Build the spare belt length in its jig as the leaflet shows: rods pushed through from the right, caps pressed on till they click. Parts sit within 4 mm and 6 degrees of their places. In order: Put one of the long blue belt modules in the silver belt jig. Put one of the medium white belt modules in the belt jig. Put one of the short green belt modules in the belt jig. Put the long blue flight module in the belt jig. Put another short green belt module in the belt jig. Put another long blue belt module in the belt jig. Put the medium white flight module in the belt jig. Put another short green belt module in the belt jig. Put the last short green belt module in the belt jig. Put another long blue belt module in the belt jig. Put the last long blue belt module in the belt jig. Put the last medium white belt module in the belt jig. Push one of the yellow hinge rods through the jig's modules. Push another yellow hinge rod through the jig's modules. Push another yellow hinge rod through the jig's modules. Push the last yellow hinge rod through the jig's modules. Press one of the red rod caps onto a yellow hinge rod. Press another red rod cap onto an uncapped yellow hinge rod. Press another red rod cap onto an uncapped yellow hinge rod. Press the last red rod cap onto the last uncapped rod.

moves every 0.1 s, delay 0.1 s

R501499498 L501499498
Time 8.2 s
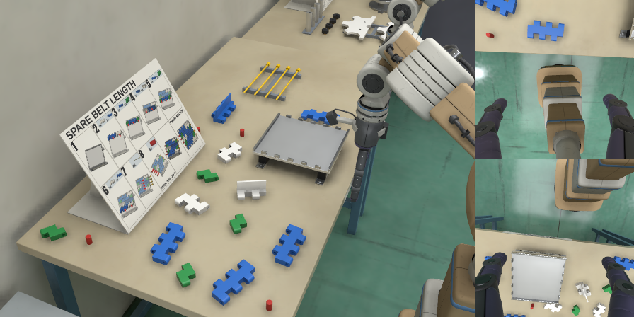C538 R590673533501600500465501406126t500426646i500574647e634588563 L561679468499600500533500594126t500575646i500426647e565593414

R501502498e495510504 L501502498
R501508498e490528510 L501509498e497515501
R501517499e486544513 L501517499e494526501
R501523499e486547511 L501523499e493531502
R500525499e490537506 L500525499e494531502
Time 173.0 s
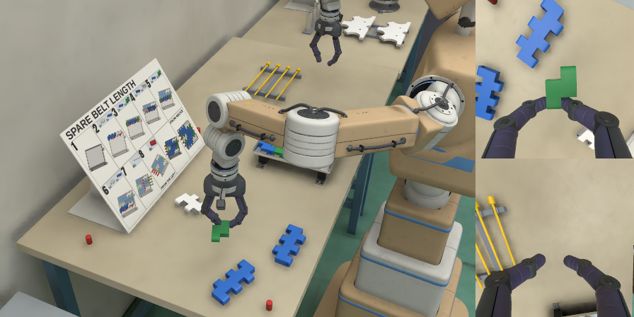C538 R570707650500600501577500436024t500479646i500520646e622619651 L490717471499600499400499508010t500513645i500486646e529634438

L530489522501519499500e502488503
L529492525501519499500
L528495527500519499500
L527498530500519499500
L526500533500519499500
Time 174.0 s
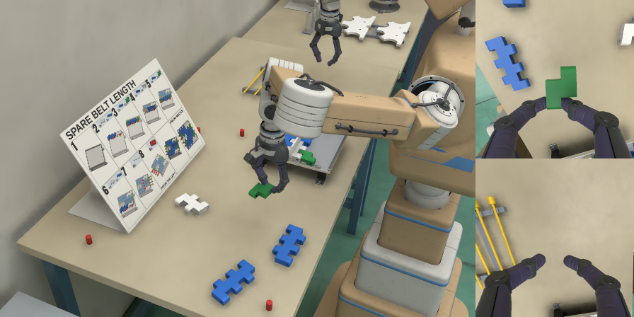C538 R570707651500600501577500437024t500479646i500520646e622619651 L517714500499600499429500571010t500513645i500486646e526627449

L527497530500519499500
L527496529500519499500
L526496530501520500500
L527496530501520500500
L527497530500519499500
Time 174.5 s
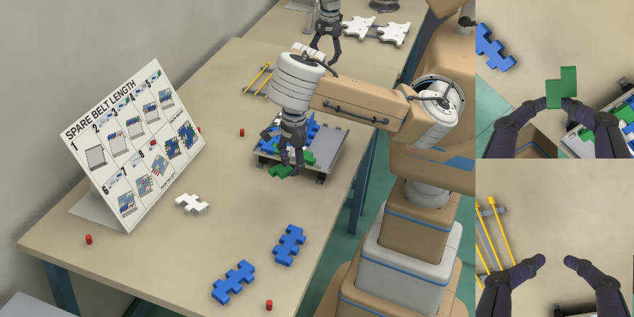C538 R570707651500600501577500436024t500479646i500520646e622619651 L531713516499600499458500591010t500513645i500486646e524623465

L528498529500519499500e504494538
L528499531501519500500
L527498530501519500500
L526497530500519500500
L525497531500519500500
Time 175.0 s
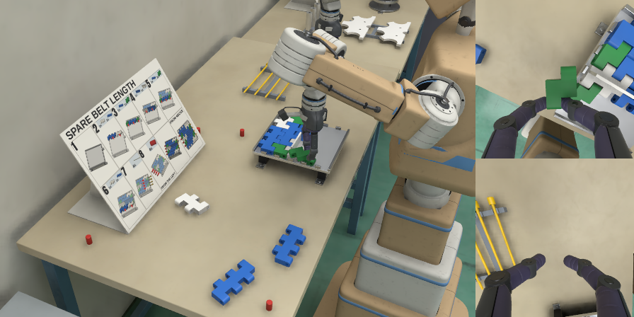C538 R570707651500600501577500436024t500479646i500520646e622619651 L544712532499600499491500600010t500513645i500486646e526620485

L524499534501519500500
L523500538501519499500
L524500543501519500500
L524500545501518500500e527500542
L523500544501518500500e529501540
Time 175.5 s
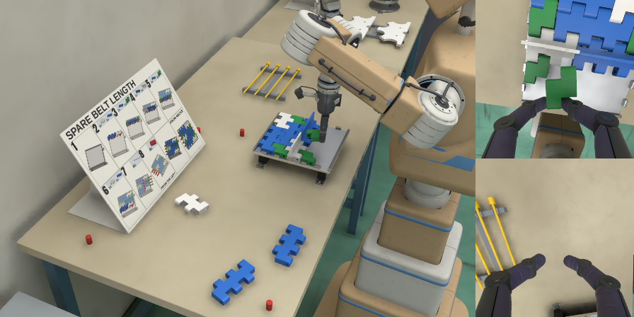C538 R570707651500600501577500436024t500479646i500520646e622619651 L557713552499600500525501597010t500513645i500486646e534620506

L518500536501515500500e523506531
L512500525501510500500e515507521
L505500512501505500500e507505511
hold
hold
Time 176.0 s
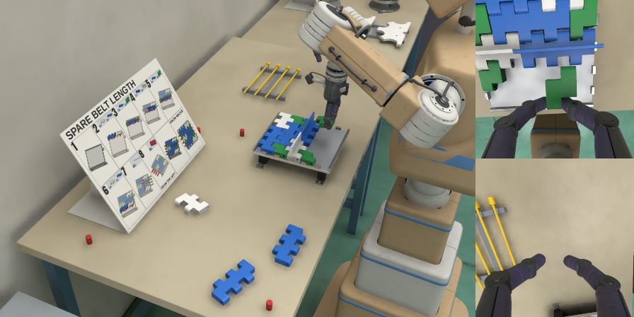C538 R570707651500600501577500437024t500479646i500520646e622618651 L564713567499600500543501590010t500513645i500486646e545621520

hold
L501499499
hold
B501496500
B503485500
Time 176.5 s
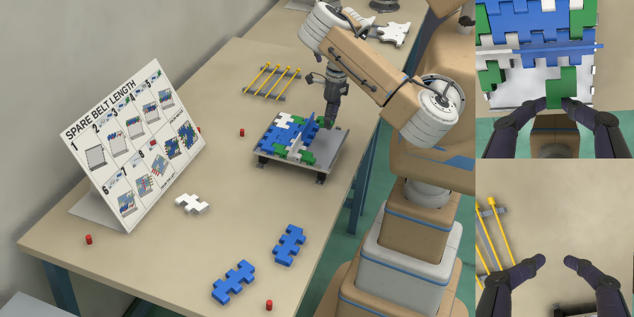C538 R570707651500600501577500436024t500479646i500520646e622618651 L564713567499600500543500590010t500513645i500486646e545622520

B505475500
B505473500
B503482500
hold
hold
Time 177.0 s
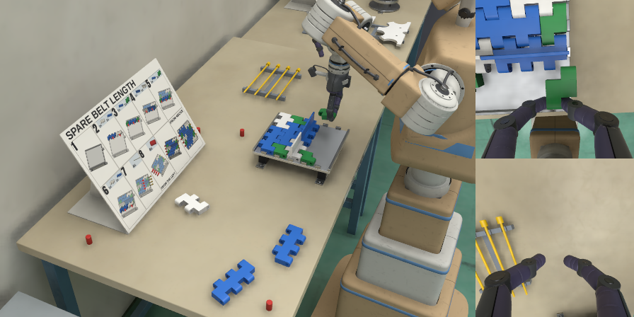C538 R574708662500600500577500436024t500479646i500520646e625619660 L567713578499600499543501590010t500513645i500486646e548622530

hold
hold
hold
hold
hold
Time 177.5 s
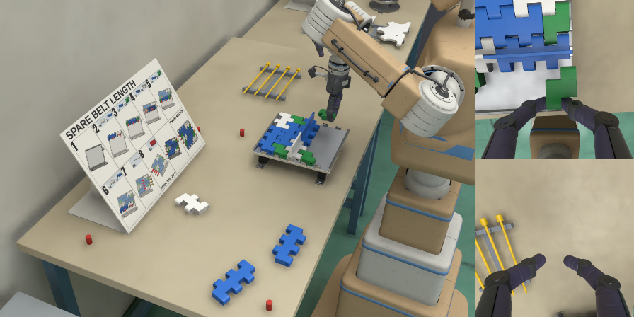C538 R574707661500600501577500436024t500479646i500520646e625619660 L567713577499600500543500590010t500513645i500486646e548622530

L500498497
hold
hold
L499502500
L497506500
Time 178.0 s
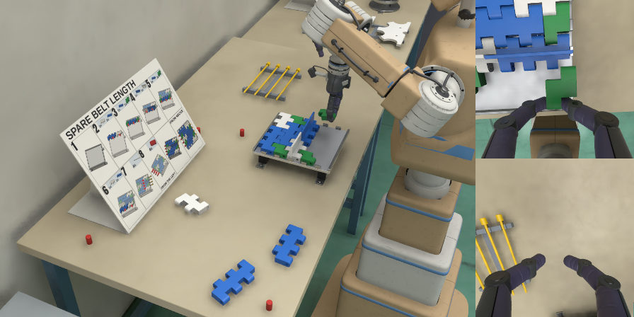C538 R574707660500600501577500437024t500479646i500520646e625618660 L567713577499600500543500590010t500513645i500486646e548622530

L498509500
L500510499
L501509498
L501507498i500528485
L501505499
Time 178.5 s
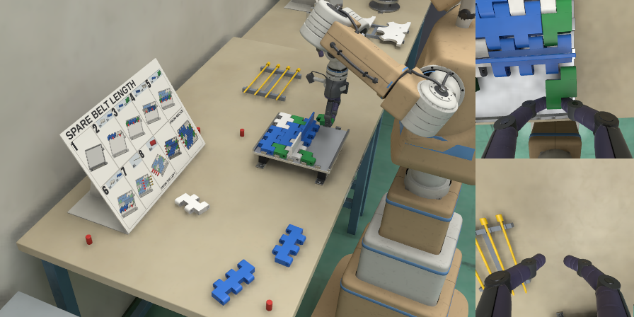C538 R573707660500600501577500437024t500479646i500520646e625618660 L566718577499600500543500590010t500513645i500486646e547625531

L501504499
hold
L500500498
hold
hold
hold
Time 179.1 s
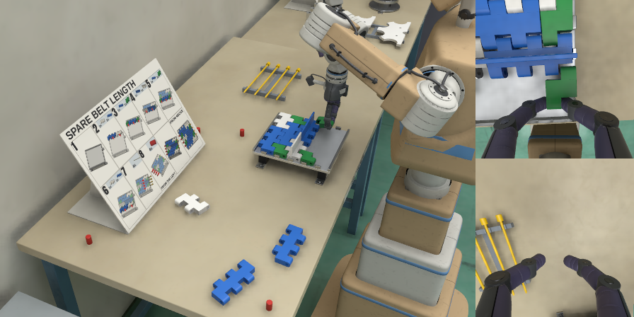C538 R574707660500600501577500436024t500479646i500520646e625618660 L566720577499600500543500590010t500513645i500486646e547626531

hold
L500498498
L499499497
L498499496
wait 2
L501499499
hold
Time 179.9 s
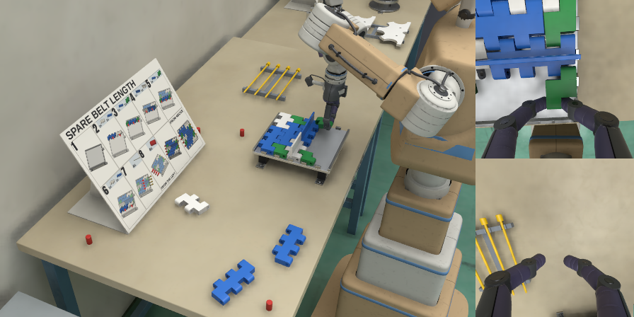C538 R573707660500600501577500437024t500479646i500520646e625618660 L565720576499600500543500590010t500513645i500486646e546626531

L502500500
L502502500500499500500
L502503500
L501503499
L501502499
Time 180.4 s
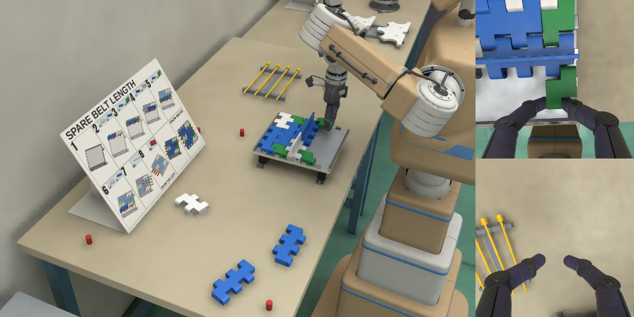C538 R574707660500600501577500436024t500479646i500520646e625618660 L566721577499600500542500591010t500513645i500486646e547627532

L501502498
L500501498
L500501498
hold
hold
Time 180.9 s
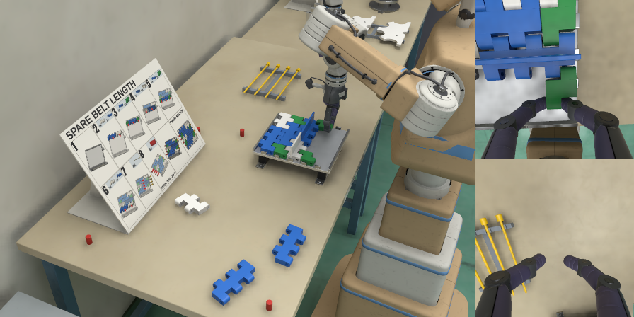C538 R574707660500600501577500437024t500479646i500520646e625618660 L566723577499600500542500591010t500513645i500486646e547628532

hold
L501499498
L501501498
L501502499
L501502499
L501502498
L501503498
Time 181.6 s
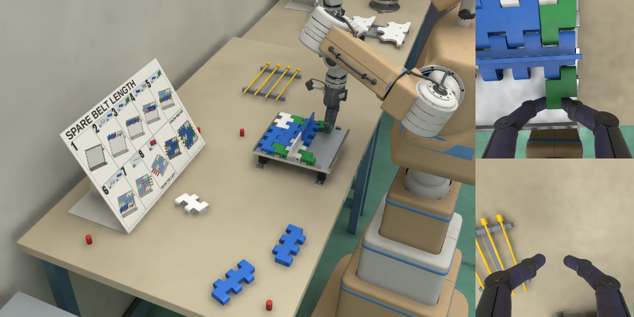C538 R574707660500600501577500436024t500479646i500520646e625618660 L566724577499600500542500591010t500513645i500486646e547629532

L500502498
L500502499
L500502499
L501502499
hold
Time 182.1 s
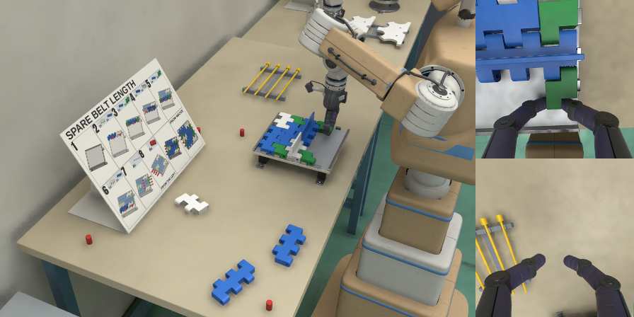C538 R574707660500600501577500436024t500479646i500520646e625618660 L566726577499600500542500591009t500512645i500486645e547630533

L501501498i500529484
L500499499
hold
hold
L501499498
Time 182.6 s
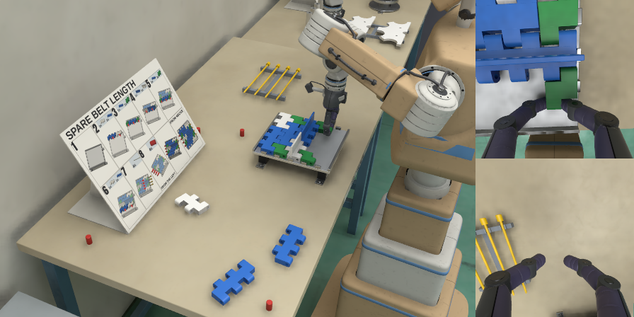C538 R574707660500600501577500436024t500479646i500520646e625618660 L566726577499600500542500591009t500512645i500486645e547630533

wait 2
Lt500488495i500520491
Lt500497499i500505498
Lt500502500i500499500
Lt500503500i500497500
Lt500507500i500494500
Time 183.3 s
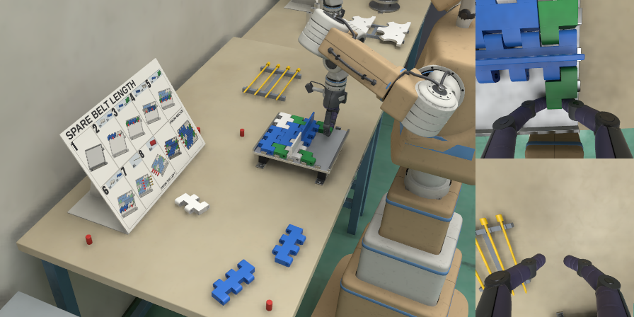C538 R574707660500600501577500436024t500479646i500520646e625618660 L566726577499600500542500591013t500514645i500485646e547630533

Lt500510500i500490500
Lt500511501i500490501
Lt500509501i500491501
Lt500507501i500493501
Lt500501500i500499500
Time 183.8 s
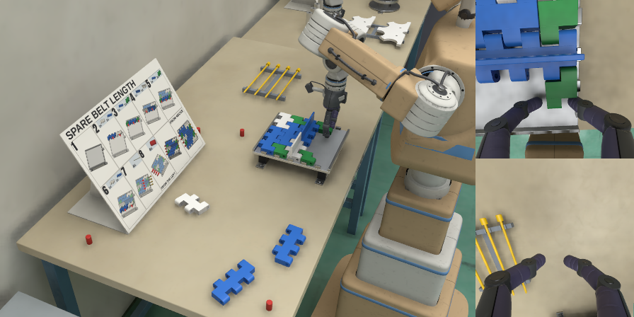C538 R574707660500600501577500436024t500479646i500520646e625618660 L566726577499600500542500591035t500527645i500475646e547630533

Lt500492499i500511498
Lt500483496i500524493
Lt500476491i500534485
Lt500505502i500492503
L502497499t500510503i500486504
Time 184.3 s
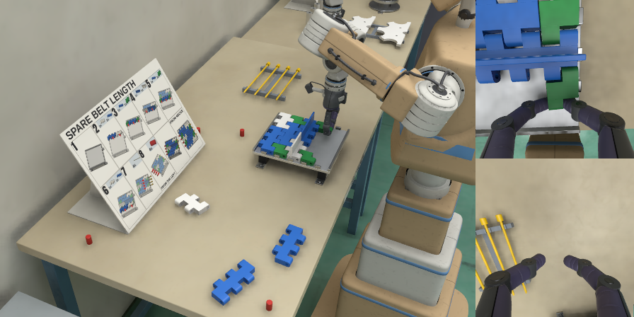C538 R573707660500600501577500437024t500479646i500520646e625618660 L566726577499600500542500591012t500516643i500487643e547630533

L503496499t500511503i500484504
L501496498t500506501i500492501
L500496498t500501500i500499500
L500494498t500498500i500502500
L501493498
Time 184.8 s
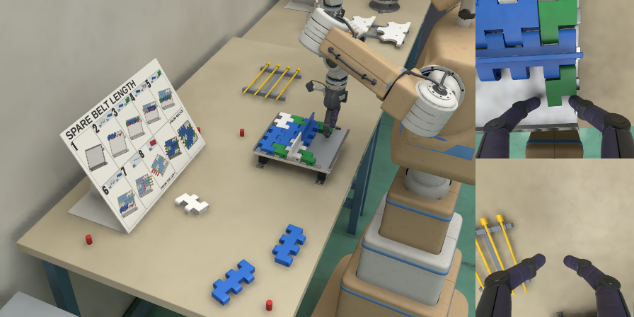C538 R574707660500600501577500436024t500479646i500520646e625618660 L566725577499600500542500591037t500527646i500473647e547630532

L501491499i500502500
L501489499
L501486499
L501487498
L500491498
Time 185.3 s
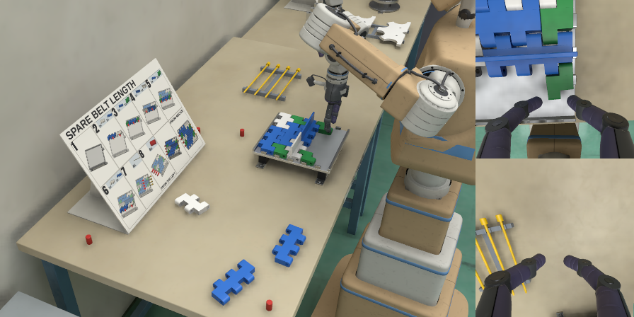C538 R574707660500600501577500436024t500479646i500520646e625618660 L566720577499600500542500591033t500525646i500475647e547627532

hold
hold
L499497488500501500500t500502500i500498500
L496495476t500514500i500486500
L493493462t500525500i500475500
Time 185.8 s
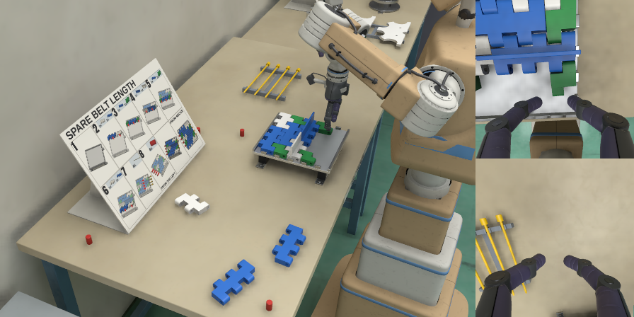C538 R574707661500600501577500436024t500479646i500520646e625618660 L566718574499600500543500590035t500526646i500474647e546625530

L490492453t500531500i500466500
L487492448t500523499
L485493449500501500500t500514499i500485499
L484494449
L484496449499501500500e484495453
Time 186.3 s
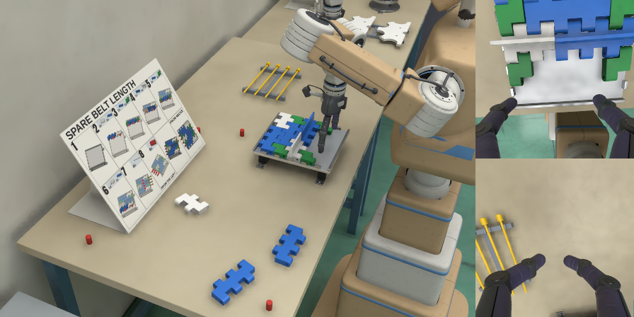C538 R573707660500600501577500436024t500479646i500520646e625618660 L559715550499600502544499590105t500561646i500439647e534621511

L484497447e487496451
L485498446499502500500e489499447
L484498447e492502444
L484499451e496505445
L488499463e499505458
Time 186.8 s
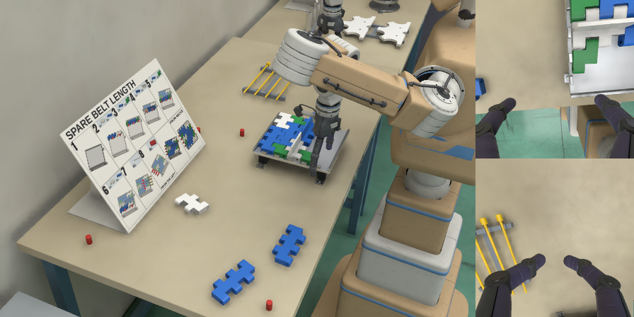C538 R573707660500600501577500436024t500479646i500520646e625619660 L551714524499600502545499589108t500563646i500438647e528620484

L493501477499501500500e500505476
L496502485e501503485
L498503488499502499500e509482495
L497501486499501500500e522455505
L495499485e526451509
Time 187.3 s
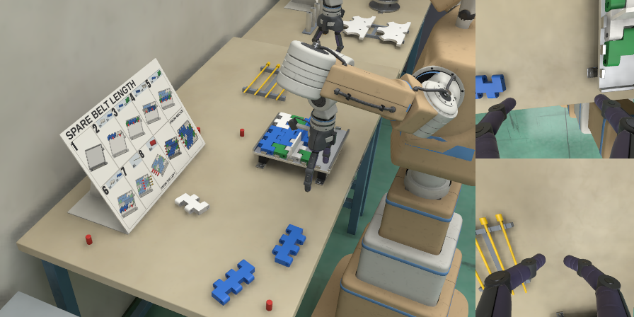C538 R573707660500600501577500436024t500479646i500520646e625619660 L547715513500600501547499588108t500563646i500438647e529619470

L492500479499499500500e518473495
L486505467500499499500e503509463
L483509456e498533437
L482512450501501500500e503545428
L482512450e512547434
